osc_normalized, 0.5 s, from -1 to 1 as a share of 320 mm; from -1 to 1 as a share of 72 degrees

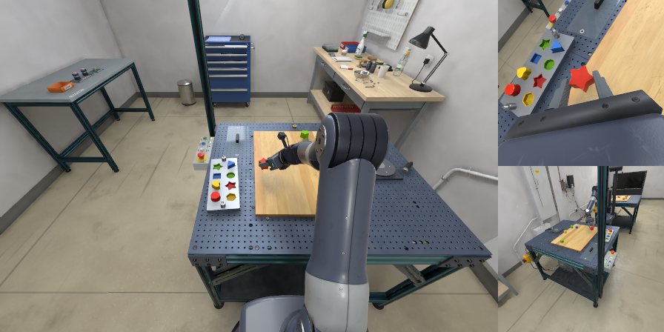R 663 77 119, 53 51 -68, 70 -72 0, 46. Base. Head 0 43. Camera 24 154 691, 73 0 -68, 0 -100 0

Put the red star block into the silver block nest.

[-0.141, 0.348, -0.015, 0.001, 0.004, 0.129, 0.35, 0.000, 0.000, 0.000, 0.000, 0.000]
